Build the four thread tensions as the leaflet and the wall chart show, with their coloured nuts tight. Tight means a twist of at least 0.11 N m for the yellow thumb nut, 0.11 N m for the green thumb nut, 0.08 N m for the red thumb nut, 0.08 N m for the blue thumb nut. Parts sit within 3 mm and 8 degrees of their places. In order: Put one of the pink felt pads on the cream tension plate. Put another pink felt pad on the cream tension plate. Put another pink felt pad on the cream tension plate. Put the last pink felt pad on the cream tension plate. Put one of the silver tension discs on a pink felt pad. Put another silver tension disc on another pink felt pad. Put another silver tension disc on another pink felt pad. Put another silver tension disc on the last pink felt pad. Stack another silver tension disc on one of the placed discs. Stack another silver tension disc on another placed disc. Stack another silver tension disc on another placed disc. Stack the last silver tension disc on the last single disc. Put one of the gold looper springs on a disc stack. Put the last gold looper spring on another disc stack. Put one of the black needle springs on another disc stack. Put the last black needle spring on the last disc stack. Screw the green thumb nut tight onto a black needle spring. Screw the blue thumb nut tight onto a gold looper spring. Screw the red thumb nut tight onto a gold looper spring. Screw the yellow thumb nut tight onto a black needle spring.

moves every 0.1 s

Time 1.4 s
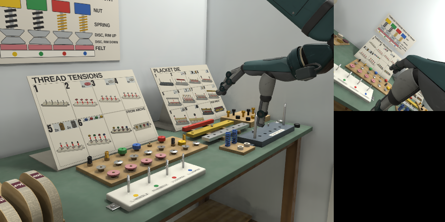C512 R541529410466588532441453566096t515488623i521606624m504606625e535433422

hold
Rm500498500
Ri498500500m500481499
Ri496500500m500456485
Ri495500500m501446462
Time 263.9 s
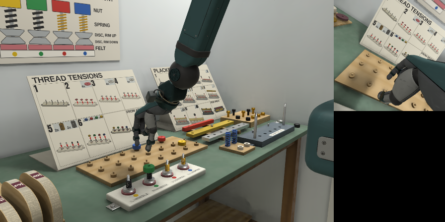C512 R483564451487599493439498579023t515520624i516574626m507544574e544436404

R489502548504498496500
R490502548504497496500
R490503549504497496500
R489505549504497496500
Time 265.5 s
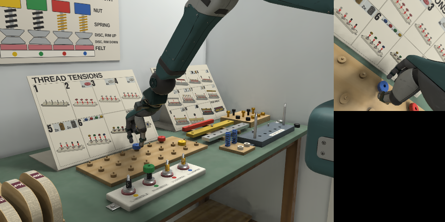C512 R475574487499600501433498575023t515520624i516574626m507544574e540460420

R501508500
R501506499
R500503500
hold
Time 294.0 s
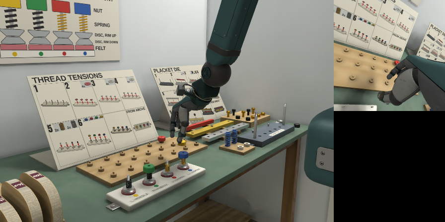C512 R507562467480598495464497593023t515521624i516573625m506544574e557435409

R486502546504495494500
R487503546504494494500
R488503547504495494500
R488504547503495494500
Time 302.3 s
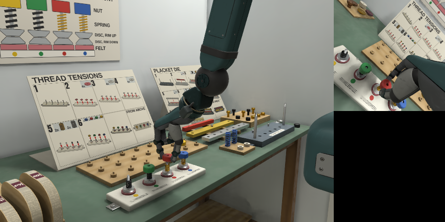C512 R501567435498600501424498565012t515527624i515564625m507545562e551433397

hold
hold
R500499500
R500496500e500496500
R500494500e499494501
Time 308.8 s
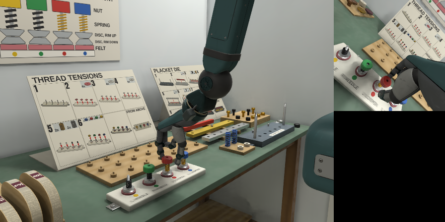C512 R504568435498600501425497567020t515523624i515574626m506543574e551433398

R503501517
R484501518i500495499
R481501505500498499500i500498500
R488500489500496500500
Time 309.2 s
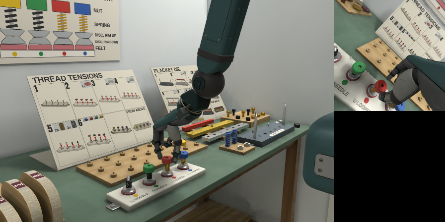C512 R500569439499600501426498567021t512521625i515570625m506543574e550435400

R486499484500495500500t503503500i500501500
R483500485500495500500t505504500
R498500484t505506499
R516499482t503506499
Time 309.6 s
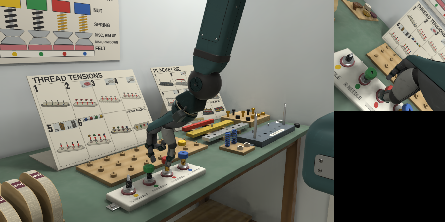C512 R498569431499600501422498562018t516524624i515571625m506543574e548435397

R519499495500502500500t500502500
R514501512500504500500t499499500
R514502517500505500500
R518501515500505500500t499499500i499497500
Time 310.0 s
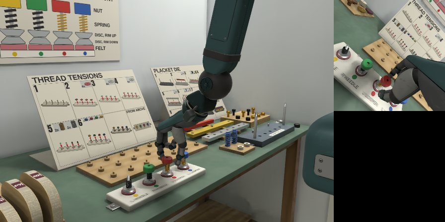C512 R504569435498600502425498566020t516524624i515574626m506543574e551434398

R504500517500504500500i499495499
R485500518500501500500
R481501505500498499500i500499500
R488501488500496500500
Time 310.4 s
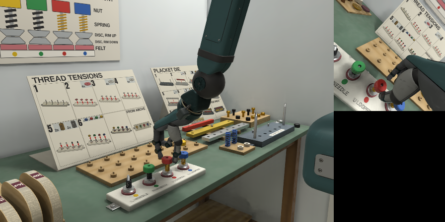C512 R500569439499600501425498566021t512521624i515571625m506543574e550435400

R487500483500495500500
R483500485500495500500t504503500
R498500483500496500500t504504500
R517500481t503505500
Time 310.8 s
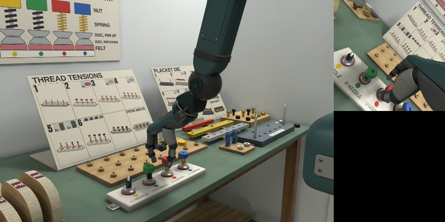C512 R498569431499600501421498562019t516523625i515571625m506543574e548435397

R519500495500502501500t501502500
R512501513500505501500t499500500
R513502519499506500500
R520501515499506499500t499499500
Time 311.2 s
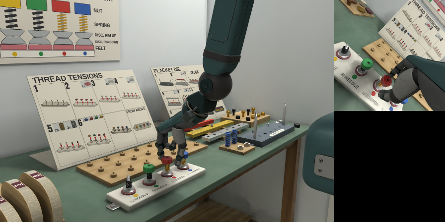C512 R504569435498600501426498567020t515524625i515574626m506543574e550434398

R516500507i500495499
hold
Ri500499500
hold
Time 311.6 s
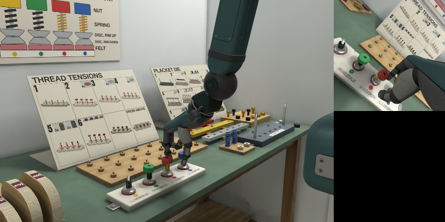C512 R507569436499600501427498568018t515523625i515570625m506543574e552434399

hold
hold
R488500511
R477500518
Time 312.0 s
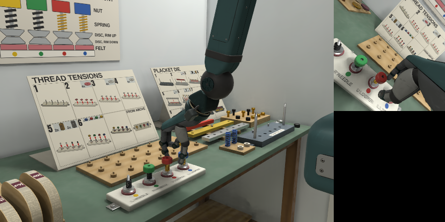C512 R504569439499600501427498568019t515523625i515571625m506543574e551434400

R480500505500498500500
R488500487501495500500
R486499481501494501500
R483499484500495501500t505502500
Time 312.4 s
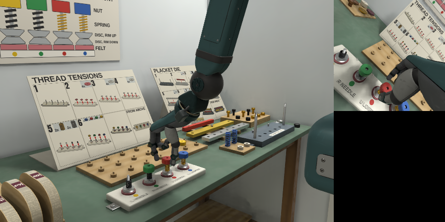C512 R497569435499600502422498563023t513519625i515571625m506543574e548436399

R497500482t505505500
R515501481t503506499
R519500495500502500500t500502500
R513500512500504500500t499500500
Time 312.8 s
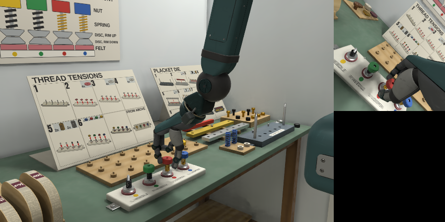C512 R501569430498600502422497563018t516524624i515571626m506543574e549434397

R514501517500505500500
R518501515500506500500
R504499517i500495499
R485498519i500495499
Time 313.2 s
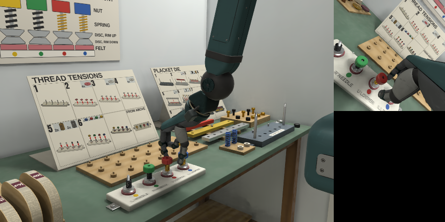C512 R504569439498600502427497568018t515524625i515570625m506543574e551434400

R481499505500498499500i500499500
R487500488500495499500
R486500482500495500500
R482500484500495501500t504503500
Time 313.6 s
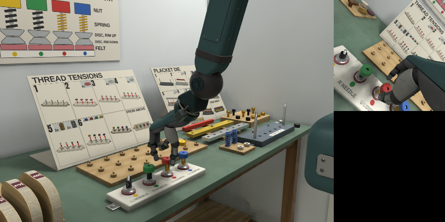C512 R497569435499600501423498563022t513519625i515570625m506543574e548435398

R496499483t505505499
R515498482t503505499
R519498496500502500500t500501500
R513500513500504500500
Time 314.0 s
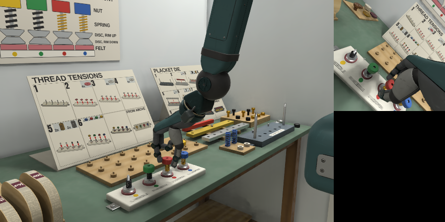C512 R501568431498600502423497563018t516524624i516571626m506543574e549434396

R514502518500506500500
R517503516499506500500
R503502517
R484501518i500496499
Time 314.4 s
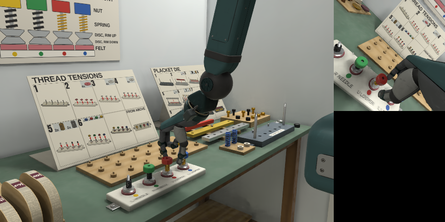C512 R503569439498600501427498568019t516523625i515571626m506543574e551435400

R482499504500497500500i500499500
R489499487501495500500
R487499483501495500500
R483499486500495500500
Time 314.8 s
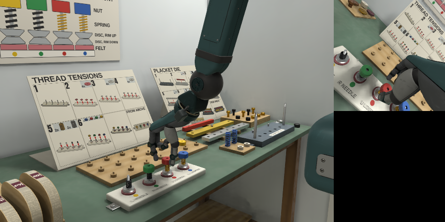C512 R497569435498600501422498563023t514519625i515571626m506543574e548435398

R498499484t504506499
R516498481
R519497495500502500500t501502500
R512498513500504500500t499499500
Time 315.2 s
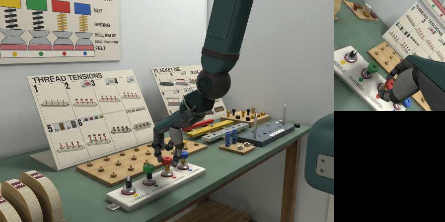C512 R501568431498600502423498563018t516525624i516572626m506543574e549433396

R513501519500506500500
R518501517500506500500
R503501519
R484502520i500497499
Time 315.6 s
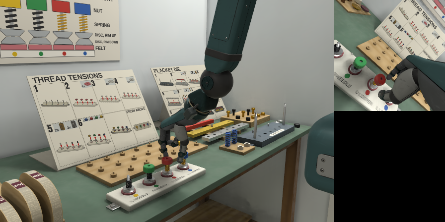C512 R503568439498600502427497568019t515523624i516571626m506543574e551434400

R481502506500498499500
R488500488500496500500
R487499482500495500500i499500500
R483500484500495500500t506504500
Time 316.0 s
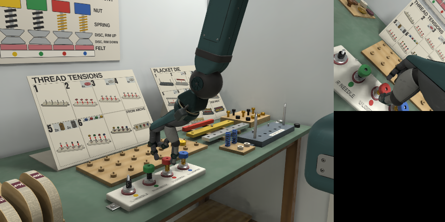C512 R498569436499600501423498564023t511518624i515570625m506543574e549435399

R496501483t507507500
R515501481500499501500t504508499
R519500494500502501500t501503500
R513500512500504500500t498500500
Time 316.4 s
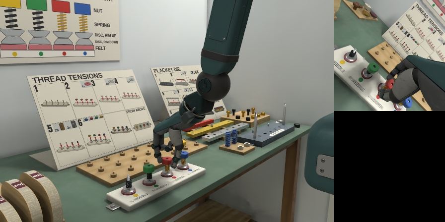C512 R501569431498600502423497564018t517525624i515572625m506543574e549434397

R515501518500505499500t498498500
R519500517500506499500i500498500
R504499518500504500500i500497500
R486500518500501500500
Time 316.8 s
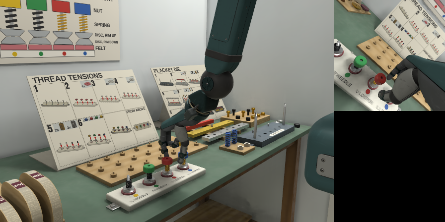C512 R504569439498600501427498568019t515523624i515571626m506543574e551434400

R483501504500498500500
R490500487500496500500
R488500482501494500500
R484500485501494500500
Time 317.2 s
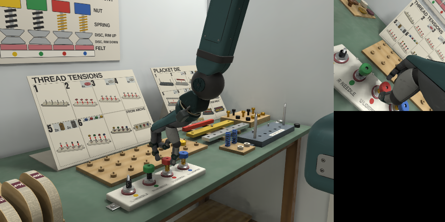C512 R498569435499600502422498563022t513520624i515570626m506543574e549435399

R498500483500497500500t503503500
R515500482t503505500
R517499496500502500500t501502500
R510500514500505500500
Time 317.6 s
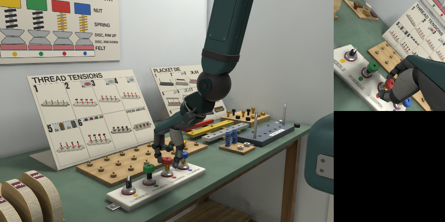C512 R501569432498600502422497563019t516524624i515573626m506543574e549434397

R513502519499506500500t499499500
R520501515500506500500
R515500507i500496499
R506500503
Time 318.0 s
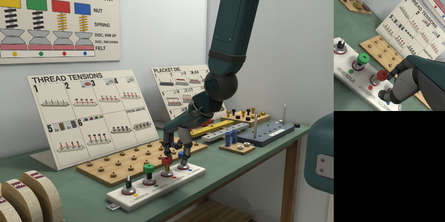C512 R507569436498600502427498568018t515523624i515570625m506543574e552434400

Ri500499500
hold
hold
hold
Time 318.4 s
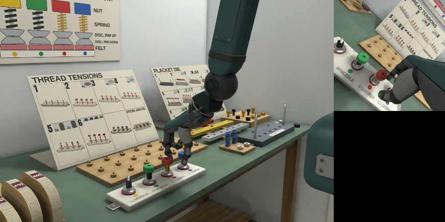C512 R507569437499600502427498568018t515523624i515570626m506543574e552434400

R487501510
R476501516
R479500503499498500500
R487500486500496500500
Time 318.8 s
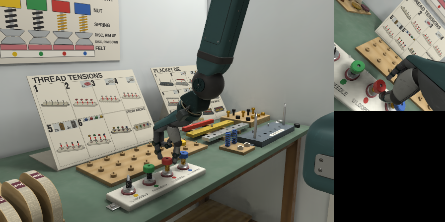C512 R500570439499600501425498566021t511521624i515570626m506543574e549436401

R486499482500494500500
R483499485500495500500t505504500
R497500483500497501500t506506500
R516500480t504508499
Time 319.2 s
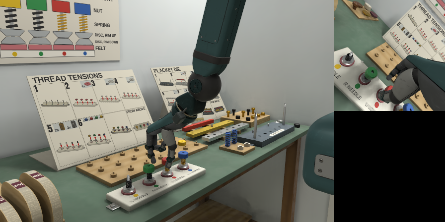C512 R498570432498600501421498562019t516523625i515570626m506543574e547435397

R519500494500502500500t501503500
R513500513500504500500t499500500
R514501518500506500500
R519501515500506500500
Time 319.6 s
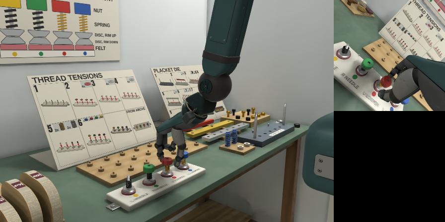C512 R504570435498600502425497567019t516524624i515573626m506543574e550434399

R505500516t499499500
R484499517i500496499
R481499505500498499500i500499500
R488499489500496499500
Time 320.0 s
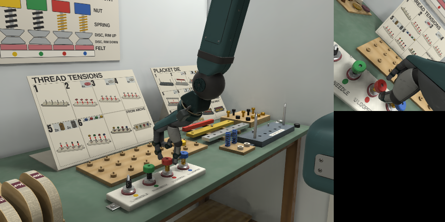C512 R500570438499600501425498566021t512521625i515570625m506543574e550436400

R487499484500495500500
R483501485500495500500t504503500
R497502483t505506500
R515502482t503506499
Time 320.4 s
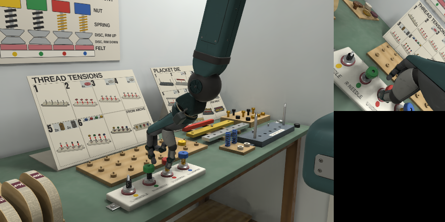C512 R498570431499600501422498562019t516523625i515570626m506543574e547436397

R519500496501502501500t500502500
R513499513500504500500t499500500
R514499518500506499500t499499500
R519499518500506500500t499499500
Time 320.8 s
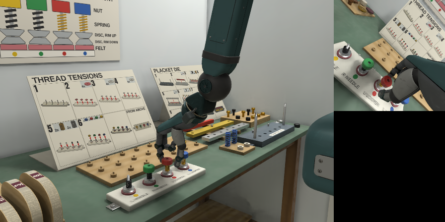C512 R504570435498600502425498566020t516524624i516574626m506543574e550434399

R504501519i499496499
R484502518
R481501504500498500500
R489499488500496500500
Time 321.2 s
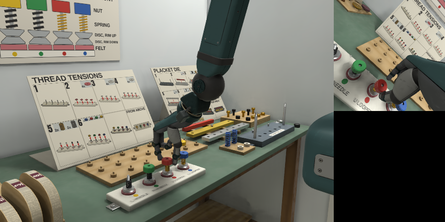C512 R500570439499600501425498566020t511522624i515570625m506543574e549436401

R487497483500495500500t503501500
R482499486500495500500t506502500
R492500490t506505499
R507499493501498500500t504507499
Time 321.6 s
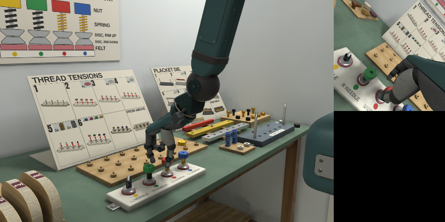C512 R496570433499600501422498562019t516523624i515570625m506543574e547436398

R514498499506492496500t501503500
R512500504512484493500t499500500
R506501503515479492500t498499500
R502501500515479492500
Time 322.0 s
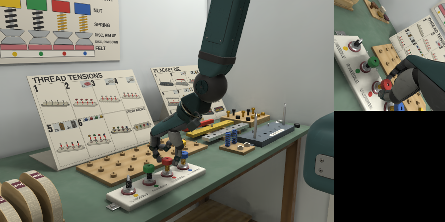C512 R501570435506598520409497541018t516524624i515570625m506543574e548435398

R500500499510486495500
hold
hold
hold
Rt500504500i500495500
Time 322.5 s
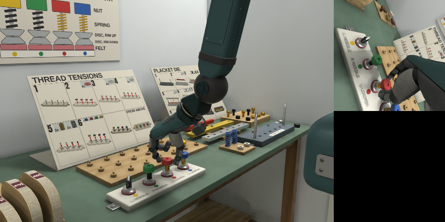C512 R501570435507596526406498533018t515524624i515570625m506543574e548435397

hold
Rt500504500i500495500
Rt500499500i500499500
Rt500507499i501491498m500500499
Rt501516496i502483495m500500497
Rt502523493i504477492
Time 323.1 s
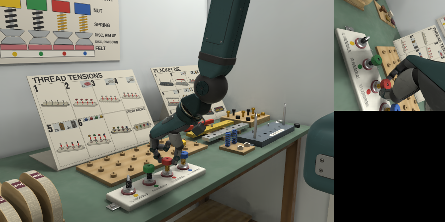C512 R501570435507596526406498533012t515528624i515566625m506543573e548435397

Rm500500497
Rt502523492i504476491m500500497
R500500499m500500497
R500500499497503501500m500500497
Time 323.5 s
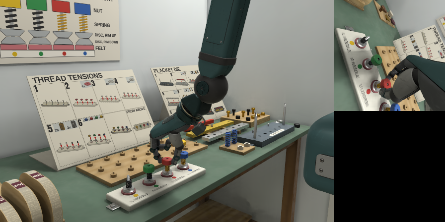C512 R501570435507596526406498533011t515529624i517565625m506543569e548435397

R500500500493509503500t502522493m500500497
R500500502491513504500
R501500502490514504500m500500497
R501500501490515505500
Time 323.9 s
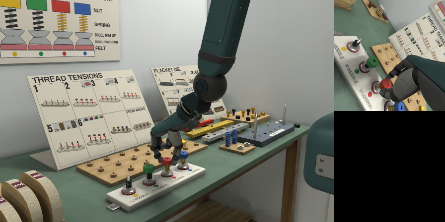C512 R501570435505599513413498549010t514529624i517565625m506543565e548435398

R501500501491515506500
R501500502492515506500t506522493m500501499
R502500502492515506500
R502500502492515507500t509522493i501478492m500501499
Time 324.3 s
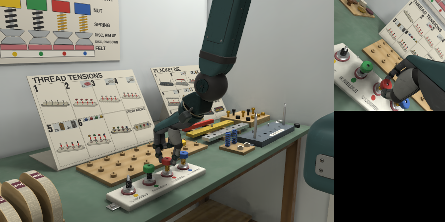C512 R501570435497600500426498567010t511529624i518564625m506544563e549435399

R502500501493515508500
R502500501493515508500
R503500502493514508500
R503500502494514509500t511522492m500501500
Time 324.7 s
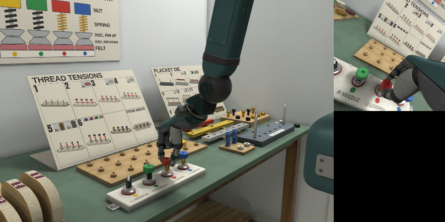C512 R501570435484598491443498582010t511529624i515564625m506544563e549436400

R503501502494515510500
R503501501495512508500
hold
R501500501
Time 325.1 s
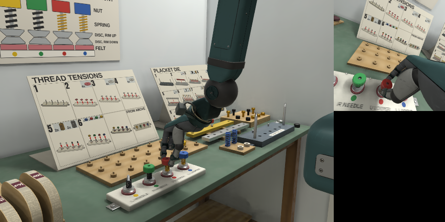C512 R501570435472595488456498590010t512530623i515564625m506545563e549436401

Rt511521493i503479492
hold
hold
hold
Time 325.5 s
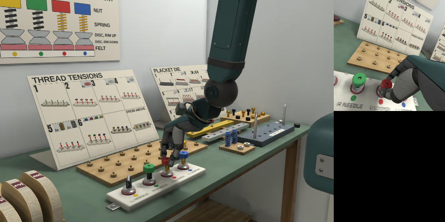C512 R501570435472595488456498590010t512530623i515564625m506545563e549436401

Rt511522493
R501500502
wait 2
R501500501t508517495i502485495
Rt503506499i501495499
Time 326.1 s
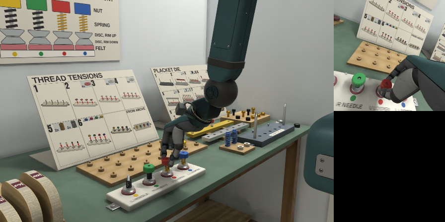C512 R501570435472595488456498590011t513529624i515564625m506545563e549437401

Rt500499500i500501500
Rt500497500i500503500
Rt500495500i499505500
Rt502492500i500508500m500498503
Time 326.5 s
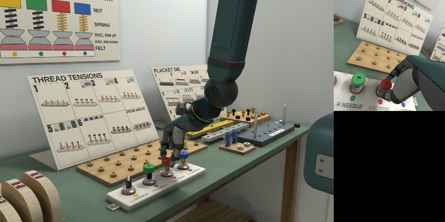C512 R501570435472595488456498590016t513526624i515567625m506545563e549437401

Rt502494500i500506500m500499506
Rm500500506
Rt501500500m500500506
Rm500500505
